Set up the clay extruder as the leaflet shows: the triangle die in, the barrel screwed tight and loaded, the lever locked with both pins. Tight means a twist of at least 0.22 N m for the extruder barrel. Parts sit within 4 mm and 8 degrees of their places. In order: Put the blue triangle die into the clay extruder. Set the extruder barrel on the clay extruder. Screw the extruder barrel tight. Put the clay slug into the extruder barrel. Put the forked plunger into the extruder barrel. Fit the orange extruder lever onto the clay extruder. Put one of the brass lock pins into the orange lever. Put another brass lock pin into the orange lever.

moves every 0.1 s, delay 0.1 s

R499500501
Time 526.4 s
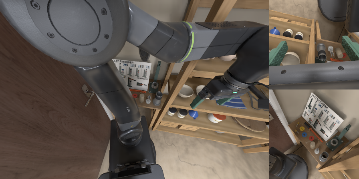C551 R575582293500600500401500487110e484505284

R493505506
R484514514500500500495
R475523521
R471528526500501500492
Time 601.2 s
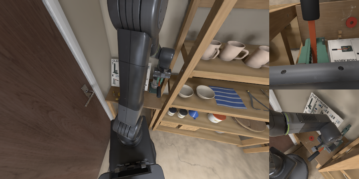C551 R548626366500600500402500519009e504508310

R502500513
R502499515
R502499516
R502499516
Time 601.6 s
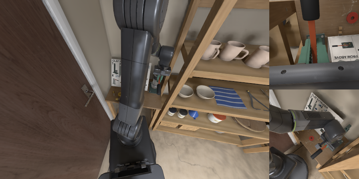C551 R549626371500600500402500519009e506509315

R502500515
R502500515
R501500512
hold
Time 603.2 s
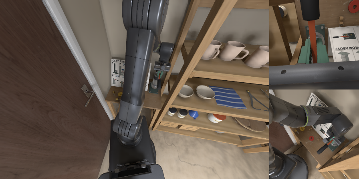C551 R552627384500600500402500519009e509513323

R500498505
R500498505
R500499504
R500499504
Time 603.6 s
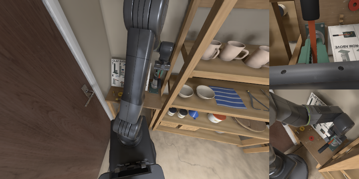C551 R552626386500600500402500519009e509513325

R500499505
R500499505
R501499505
R501498505
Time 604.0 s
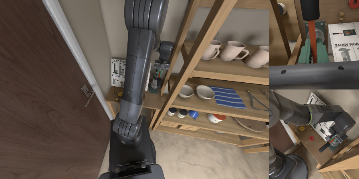C551 R553627389500600500402500519009e509514327

R500498505
R499499499
hold
hold
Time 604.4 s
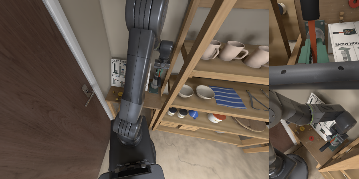C551 R553626390500600499402500519009e510515328

hold
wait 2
R499499499500500499520
hold
hold
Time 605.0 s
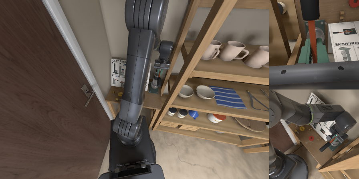C551 R553627389500600500402500519009e510514327

hold
hold
hold
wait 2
R496484499500499500500
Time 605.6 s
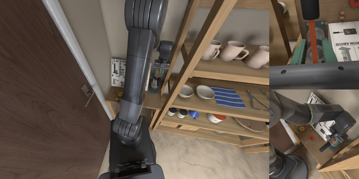C551 R553626389501600500402501519029e509514327

R490471500500498501505
R471474503501497501500
R454488507500495502500
R448507506500494502500
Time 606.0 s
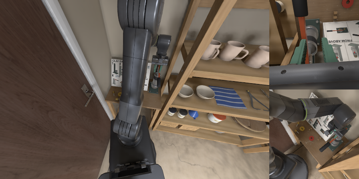C551 R547618390500600501401500516029e506512322

R451522503500495502500
R454529501500495502500
R454530500500494502500
R454531500500495502500
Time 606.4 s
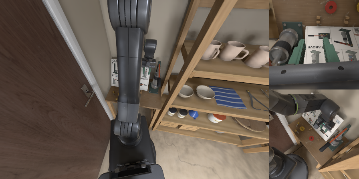C551 R524627393497600500400497507034e499512324

R453531499500495502500
R453530499500495502500
R453529499500495502500
R453530500501495503500
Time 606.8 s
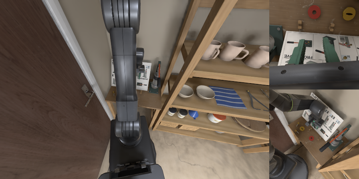C551 R506639393495600499400495500034e493514330

R454530500501494503500
R454530500500495502500
R454530501500495502504
R454531501500495502500
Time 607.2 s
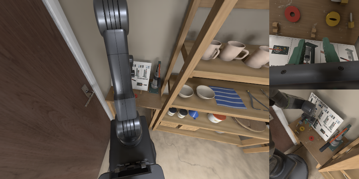C551 R486652394492600499401492493034e484519339

R454532500500495502500
R454532500500494503500
R455531501500494503500
R458529500500495502500
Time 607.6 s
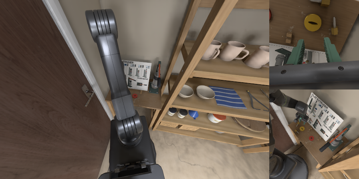C551 R464668394490599497402489483038e471528349

R462525499501496502500
R471519500501497502500
R480514501500498502503
R490507500500499501500
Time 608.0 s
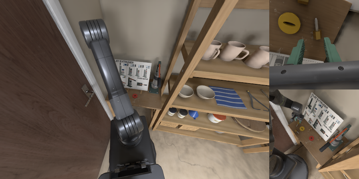C551 R449678395488599497403488478038e460536354

hold
hold
hold
R500500500500500500496
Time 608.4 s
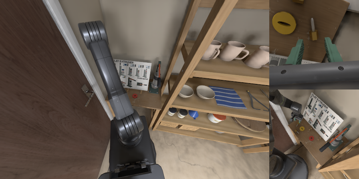C551 R448679395487599497403487477041e458538355

hold
R501499499
R501499499500500500506
hold
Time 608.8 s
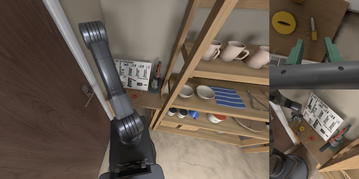C551 R448679395487599497403487477038e458538355

hold
hold
R502499499
hold
R502499499
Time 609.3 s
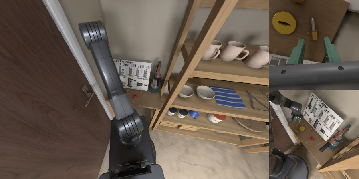C551 R448679395488599497403487477037e458538355

hold
hold
hold
R497512502500499500500
R494524505
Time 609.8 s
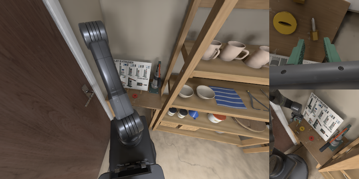C551 R448680395487599497403487477037e458538355

R493529504500499500500
R495527502
R497523499
R499517499
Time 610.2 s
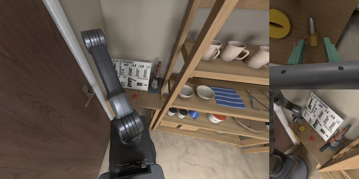C551 R445692397488599497404487476037e454547362

R500509499
hold
hold
R501499499500499501463
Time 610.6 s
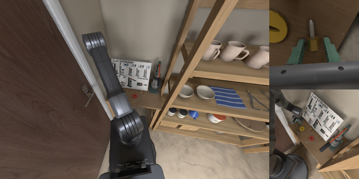C551 R445696397488599497404487476037e452551364

hold
R501499499500500500500
hold
hold
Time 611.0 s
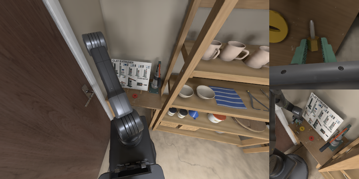C551 R445696396487599497404487475023e453551364

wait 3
R507486501500498500500
R515472504501496500500
R528466509501492499500
R539468513501488498500
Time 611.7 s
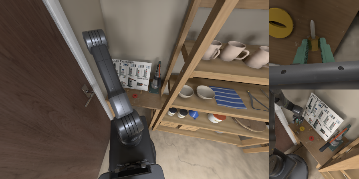C551 R447692397487599497404487474022e456546362

R544470514501486498500
R544471512501486499500
R544471512501486499500
R544471513501486498500
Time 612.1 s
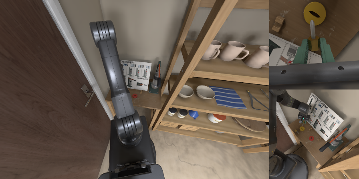C551 R465677403490599496412489455022e469538359

R544470513501485498500
R543470513501485498500
R543470513501486498500
R543470513501486498500
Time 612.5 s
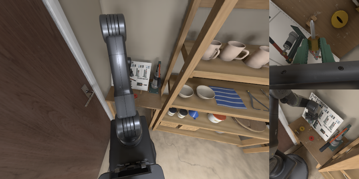C551 R484664408493600496423491436022e481532356

R544470512501486498500
R544470512502486499500
R543471512502486499500
R543472512501486498500
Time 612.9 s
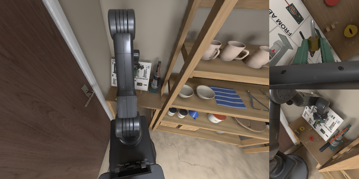C551 R503652414495600496439494421022e491528352

R543472513501486498500
R543471514501486499500
R543470514502486499500
R542471514502486499500
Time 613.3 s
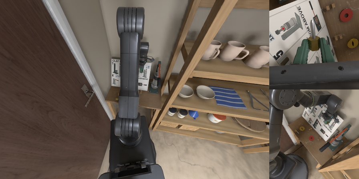C551 R522640420498600497457496410022e499526350

R540473514502487499500
R536477514501488499500
R527481510501491499500
R518485506501494499500
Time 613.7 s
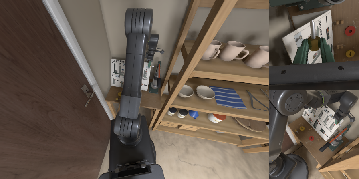C551 R539628426499600499475499403022e507528351

R509490503501496499500
hold
R499499499500500500500
hold
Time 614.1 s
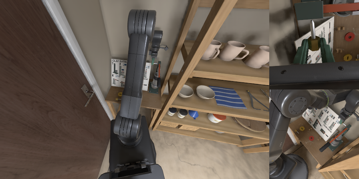C551 R544624428500600500482500402022e509528351

hold
R501499498
R503499497
R504498497
R504498498
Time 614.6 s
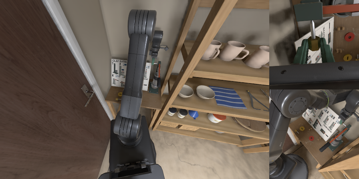C551 R545625428500600500481500402022e509528351

R504498498
R503499498
R503499498
R504499498
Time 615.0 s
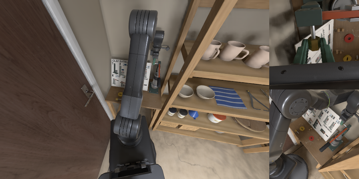C551 R547624427500600500481500402022e510528351

R505498498
R505498498
R505499498
R505499498
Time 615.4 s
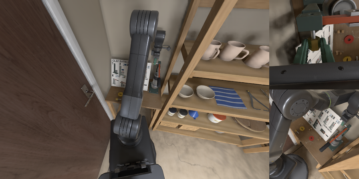C551 R549624427500600500481500402022e511529351

R505499498
R504499498
R504499498
R504499498
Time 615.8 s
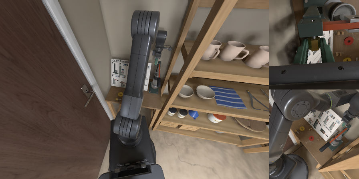C551 R552624426500600500481500402022e512529351

R504499498
R504499498
hold
hold
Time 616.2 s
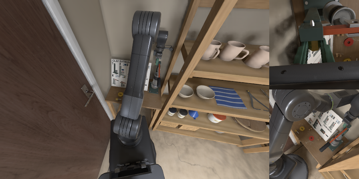C551 R554624426500600500481500402022e513529351

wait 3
R498498499
hold
R498498498
R499499498
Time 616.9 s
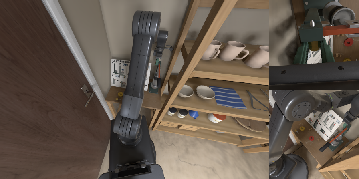C551 R554624426500600500481500402022e513529351

hold
R499499499500501500515
R499499499500501500514
hold
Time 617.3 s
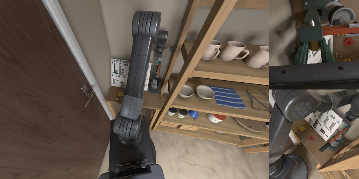C551 R554624426500600500481500402024e513529351

hold
hold
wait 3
R483501500
R468504500
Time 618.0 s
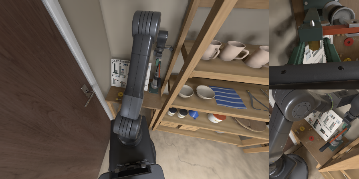C551 R554624426500600500480500402036e513529351

R460512492501499501500
R460519482501498502504
R461523476
R461523475500498501500
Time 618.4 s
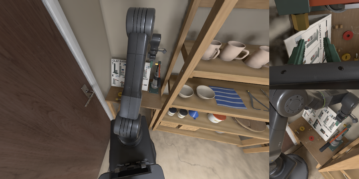C551 R541628424499600500481500402036e507526348

R461523475500498502500
R460523476500498502503
R460523475500498502500
R460523474501498502500
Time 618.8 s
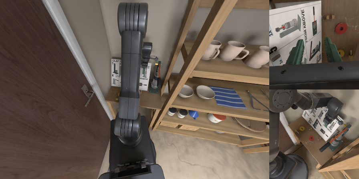C551 R522640413496600500484500401040e500523345

R462524475501499502500
R463525475500499502500
R462525475500498502500
R461525474500498502500
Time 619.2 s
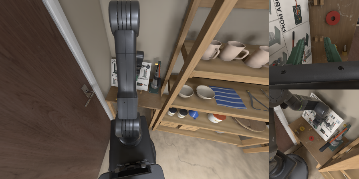C551 R505651403494600501487500401039e493522344

R461524475500498503500
R462524476500498503504
R462524476
R461525476500498502500
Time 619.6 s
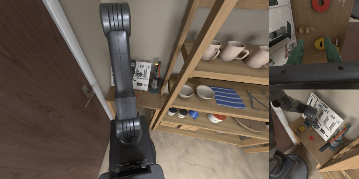C551 R488662393491600501490500401039e484523346

R461524475501498502500
R462524475501498502500
R465522477500499502500
R468520479500499502500
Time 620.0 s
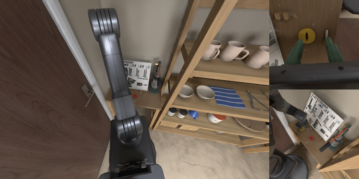C551 R472673383489599502492501400043e472528349

R475515483500499502500
R483510488500499502503
R493504493
R498501497
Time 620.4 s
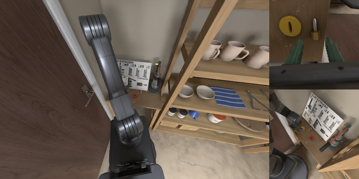C551 R461680376486599501493500400043e463532351

hold
R501499500500500500495
hold
hold
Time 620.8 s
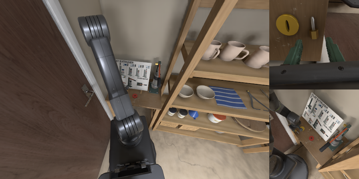C551 R460680375486599501494500400046e462532351

hold
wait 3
R501500500
hold
hold
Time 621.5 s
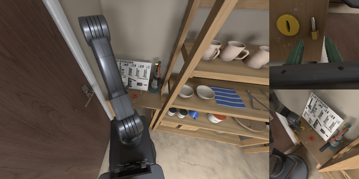C551 R460680376486599501494500400041e463532351

hold
R497512498
R493524498
R492528499
R493525500
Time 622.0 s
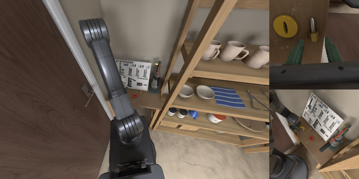C551 R459686375486599501494500400041e460537355

R496522499
R498518499
R499510499
hold
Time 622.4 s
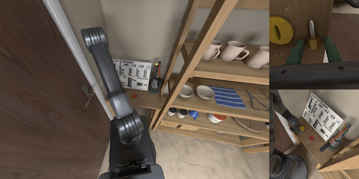C551 R456696375486599501493500400041e455545361

hold
R501499499500500500460
R501499499500500500460
R500499499500500500460
hold
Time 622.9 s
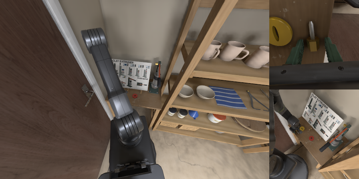C551 R456696375486599501494500400041e455546361

R501500499500500500460
R501500499
hold
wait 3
R506485502
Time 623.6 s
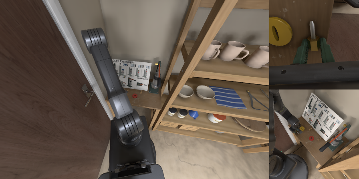C551 R456696375486599501494500400023e455546361

R513471506
R526465511500501500500
R537467515500502500500
R541468517500502500500
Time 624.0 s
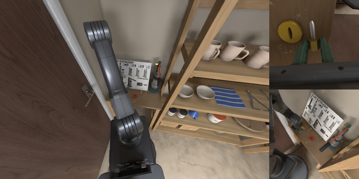C551 R462687378486599501493500400023e463538357

R541468517
R540468516500502499500
R540468515
R540468515500502500500
